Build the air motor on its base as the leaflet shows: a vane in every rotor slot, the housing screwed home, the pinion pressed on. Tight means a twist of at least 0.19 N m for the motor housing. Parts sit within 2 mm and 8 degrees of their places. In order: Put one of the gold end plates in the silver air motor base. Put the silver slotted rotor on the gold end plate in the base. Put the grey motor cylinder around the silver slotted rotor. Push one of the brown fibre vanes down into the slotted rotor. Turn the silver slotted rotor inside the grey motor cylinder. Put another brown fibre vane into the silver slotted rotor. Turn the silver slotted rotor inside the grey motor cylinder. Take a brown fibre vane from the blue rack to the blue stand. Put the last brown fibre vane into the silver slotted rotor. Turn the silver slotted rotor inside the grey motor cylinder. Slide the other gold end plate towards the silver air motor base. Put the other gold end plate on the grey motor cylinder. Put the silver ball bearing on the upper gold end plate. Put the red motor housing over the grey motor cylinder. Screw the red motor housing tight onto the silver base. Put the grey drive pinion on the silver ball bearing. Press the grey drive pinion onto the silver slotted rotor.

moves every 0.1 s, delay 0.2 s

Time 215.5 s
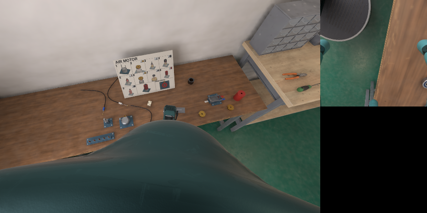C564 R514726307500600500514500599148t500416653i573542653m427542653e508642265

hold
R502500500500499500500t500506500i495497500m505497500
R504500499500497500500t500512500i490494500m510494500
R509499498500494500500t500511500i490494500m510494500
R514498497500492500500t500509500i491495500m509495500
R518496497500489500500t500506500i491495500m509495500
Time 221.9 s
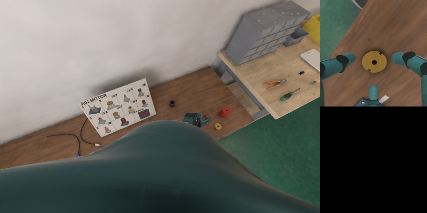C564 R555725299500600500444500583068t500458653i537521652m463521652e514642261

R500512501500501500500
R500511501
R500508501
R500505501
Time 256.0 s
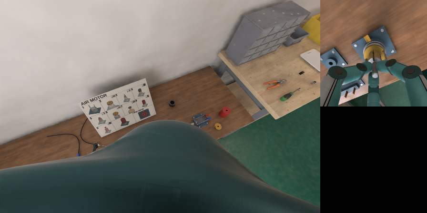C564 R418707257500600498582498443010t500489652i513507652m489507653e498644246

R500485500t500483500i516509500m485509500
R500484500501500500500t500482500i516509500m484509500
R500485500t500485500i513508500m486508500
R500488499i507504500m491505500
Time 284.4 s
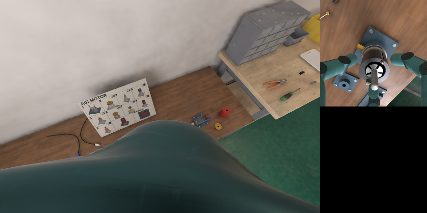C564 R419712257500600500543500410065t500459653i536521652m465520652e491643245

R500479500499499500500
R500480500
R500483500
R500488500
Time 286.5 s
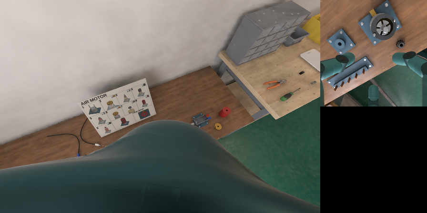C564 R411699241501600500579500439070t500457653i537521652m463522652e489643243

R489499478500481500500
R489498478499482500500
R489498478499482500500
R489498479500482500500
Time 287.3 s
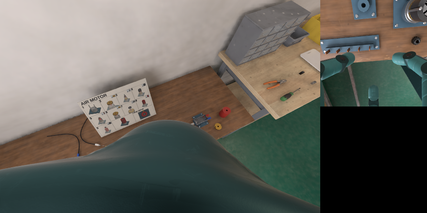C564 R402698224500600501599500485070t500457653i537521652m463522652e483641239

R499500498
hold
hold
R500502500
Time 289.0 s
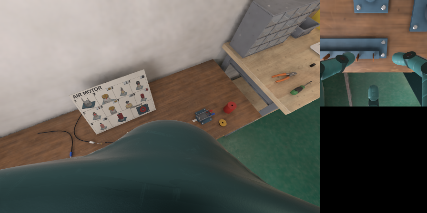C564 R401697222501600500600499491070t500457653i537521652m463522652e481640239

hold
Rt500503501i498499501m497502501
Rt500502501m497502500
Rt500502501
Rt500502501i498499501
Rt500502501
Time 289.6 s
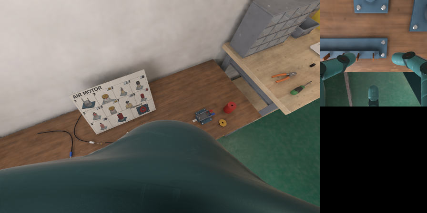C564 R401698221501600500600499491069t500459653i536521653m461523653e481640239

Rt500502501i498499501
Rt500503500
Rt500504500i498499501
Rt500504500
Rt500504500
Rt500504500i498499500
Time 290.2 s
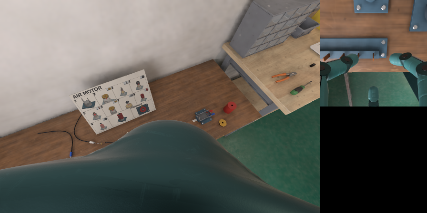C564 R401698222501600500600499491065t500464654i533519654m460523652e481640239

Rt500504500i497498500
Rt500511499i493496500
R500501500t500512498i493496499
R501502500t500511498i492496499
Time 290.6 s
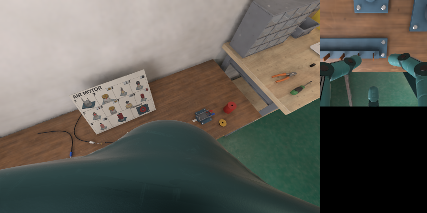C564 R401698222501600500600499491059t500469654i531518655m460523652e481640239

R500504500i492496499
R500505501i493496499
R500505501i493496499
R500505500i495497499
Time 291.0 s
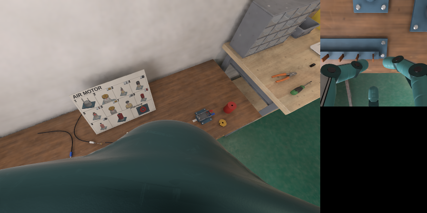C564 R401699221501600500600499491044t500481652i522512654m460523652e481640239

R500505500
hold
R500501500
hold
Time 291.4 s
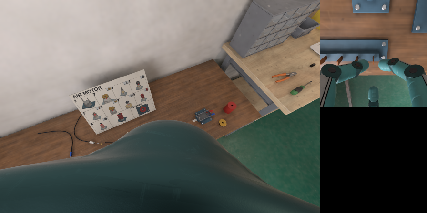C564 R401701222501600500600499491039t500482652i516509653m460523652e481640239

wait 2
R500502500
R500503501
R500506501
R500507500
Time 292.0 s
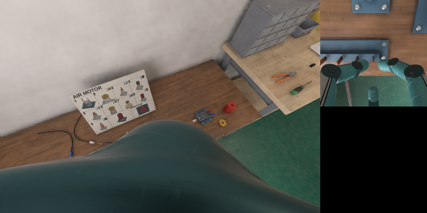C564 R401701222501600500600499491039t500482652i516509653m460523652e481640239

R499508500
R499507500
R500506500
hold
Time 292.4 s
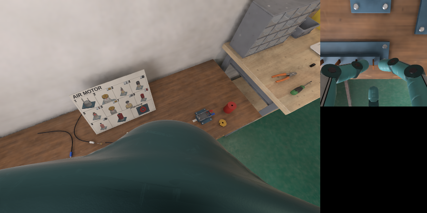C564 R400704222501600500600499491039t500482652i516509653m460523652e481640239

R500502500
hold
R500500500
hold
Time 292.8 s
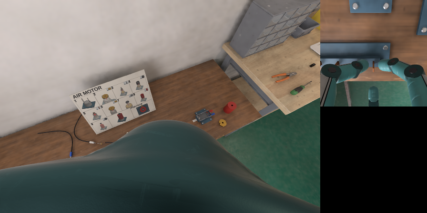C564 R400706222501600500600499491039t500482652i516509653m460523652e481640238

Rt500507500i495497500
hold
Rt500506500i495497500
Rt500503500i496498500
hold
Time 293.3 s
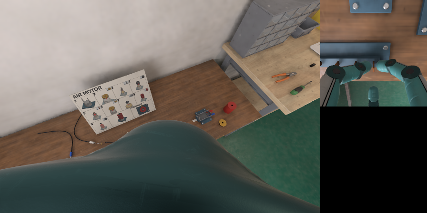C564 R400706222501600500600499491032t500488652i512507653m460523652e481640238

hold
hold
hold
hold
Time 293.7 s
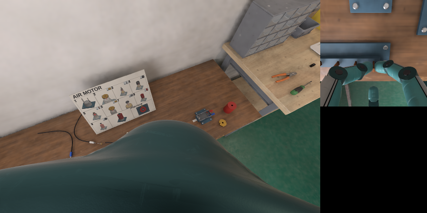C564 R400706222501600500600499491029t500490653i509505653m460523652e481640238

hold
R500499500
R499497500
R500496500
R500494500
R501493500
R500491499
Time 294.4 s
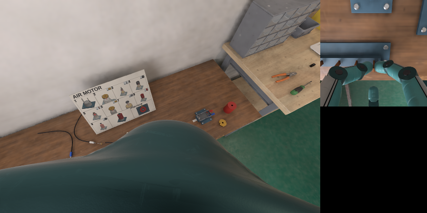C564 R400705222500600500600500491029t500490653i509505653m460523652e481640239

R500490499
R501490500
R501491500
R500493500
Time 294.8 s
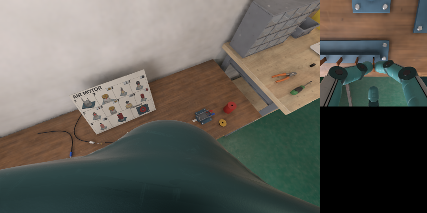C564 R400701222500600500600500491029t500490653i509505653m460523652e481640239

R500495500
hold
hold
hold
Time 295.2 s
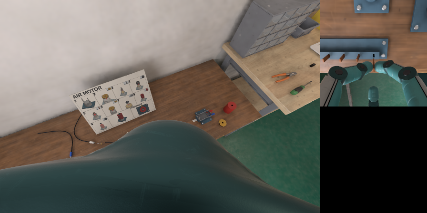C564 R400698222500600500600500491029t500490653i509505653m460523652e481640239

R500497501
R500494502
R500488503
R500484503
R501478504
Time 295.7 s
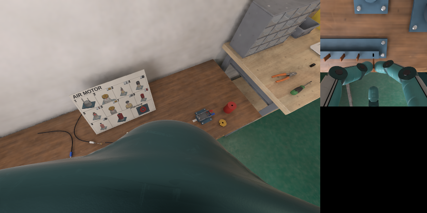C564 R400697222500600500600500491029t500490653i509505653m460523652e481640239

R503474507
R507474513500502500500
R510477519500505500500
R513482524500507500500
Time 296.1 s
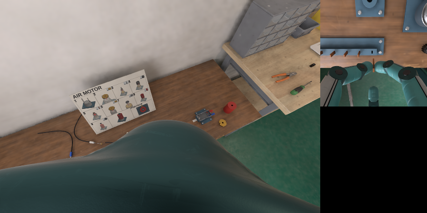C564 R401688224500600500600500491029t500490653i509505653m460523652e482641239

R514486527500508499500
R516489529501509499500
R515490529501509500500
R516491529500509500500
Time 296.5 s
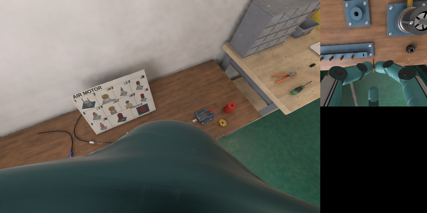C564 R406681233500600499598500482029t500490653i509505653m460523652e485642242

R516491529500509499500
R516492529501508499500
R515495529501508500500
R515500526500507500500
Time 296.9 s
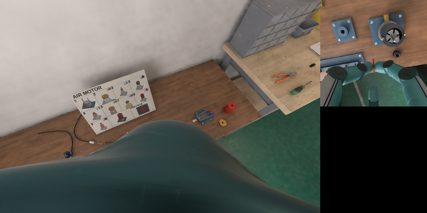C564 R412677245500600499595500470029t500490653i509505653m460523652e490643244

R513505522500505500500
R508510514
R503513507
R501511502
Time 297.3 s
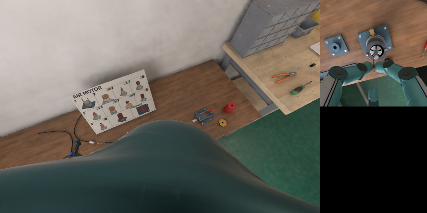C564 R418676256500600499592500461029t500490653i509505653m460523652e496644246

R500508500
R500503500
R500501500
R500500500500501500500
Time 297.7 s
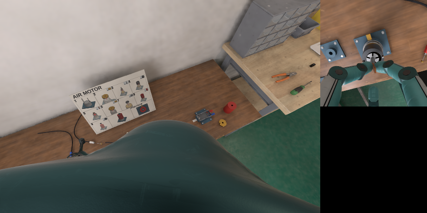C564 R419680258500600500592500460029t500490653i509505653m460523652e498644246

R500500500
hold
hold
hold
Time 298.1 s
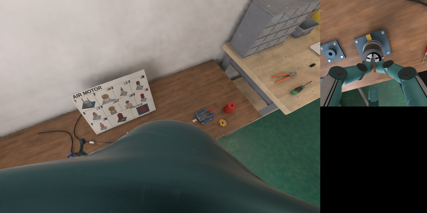C564 R419681257500600500591500460029t500490653i509505653m460523652e498644246

R500499500
R500499501
R499499502
R498499503
R498499503
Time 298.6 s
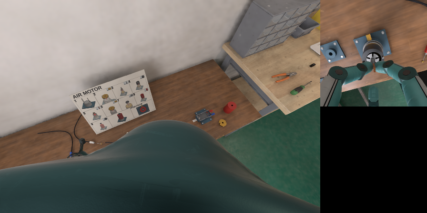C564 R419680258500600500591500460029t500490653i509505653m460523652e498644246

R499500503
hold
hold
hold
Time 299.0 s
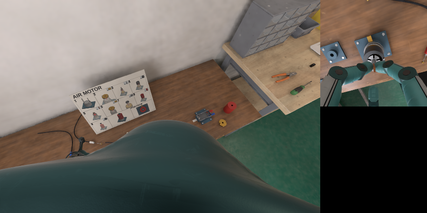C564 R419680259500600500591500460029t500490653i509505653m460523652e497644246

R500502500
R500504500
R501505500
R501504500
hold
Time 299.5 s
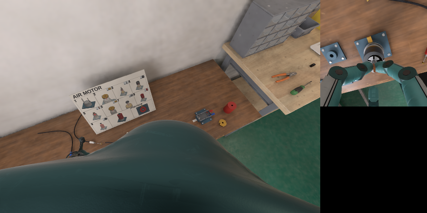C564 R418681259500600500591500460029t500490653i509505653m460523652e497644246

hold
R499500499
R499500498
R500500497
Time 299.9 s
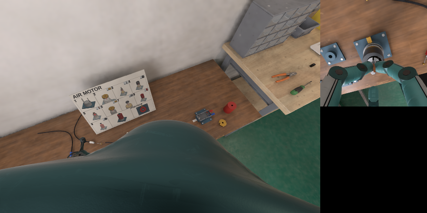C564 R419682259500600500591500460029t500490653i509505653m460523652e498644246

hold
R500500498
R500500499
R500500499
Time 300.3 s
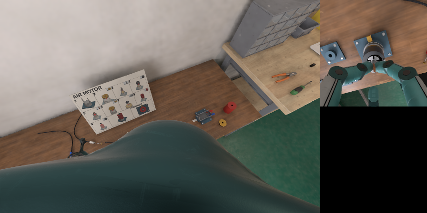C564 R419682258500600500591500460029t500490653i509505653m460523652e498644246

R501500499
hold
hold
hold
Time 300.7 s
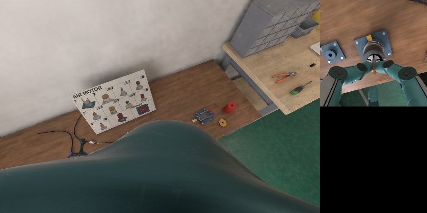C564 R419682258500600500591500460029t500490653i509505653m460523652e498644246

hold
R500500499
hold
R500500499
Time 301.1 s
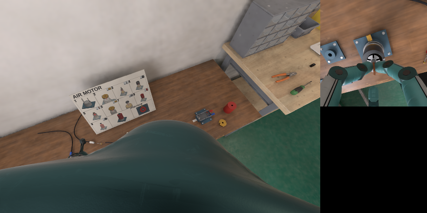C564 R419682258500600500591500460029t500490653i509505653m460523652e498644246

R500500499
hold
hold
hold
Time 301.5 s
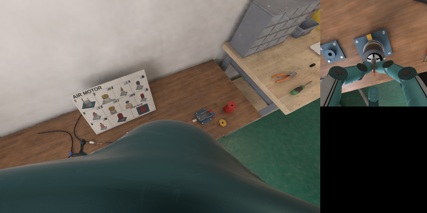C564 R419682257500600500591500460029t500490653i509505653m460523652e498644246

hold
R499501502
R499502503
R499501503
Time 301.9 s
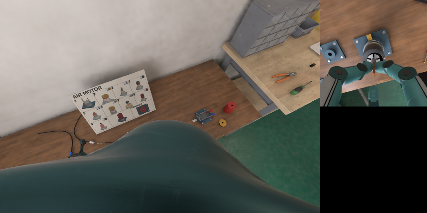C564 R419682257500600500591500460029t500490653i509505653m460523652e498644246

hold
hold
hold
R500502500
R500504500
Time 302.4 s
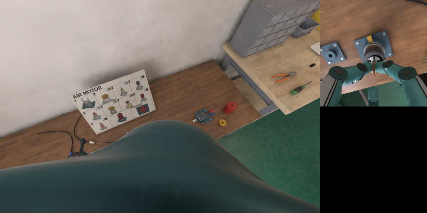C564 R418683258500600500591500460029t500490653i509505653m460523652e497644246

R501505500
R501504500
R501504500
R500504500
